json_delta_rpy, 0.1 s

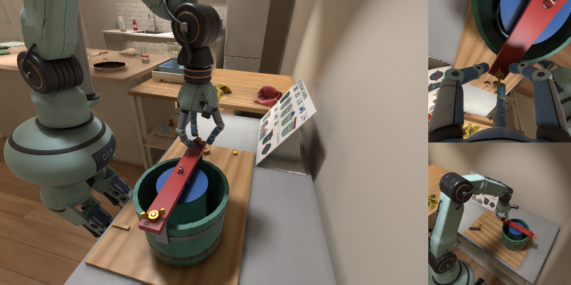R 440 -157 1018, 0 0 -100, -98 19 0, 42, tips 0 -30 147, 24 14 146, -24 18 146. Base. Camera 496 -586 1295, -3 83 -56, 100 6 4

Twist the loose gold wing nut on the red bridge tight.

{"arm": {"grip": 0.35, "middle": {"middle_x": 2.4, "middle_y": -2.5, "middle_z": 1.2}}}
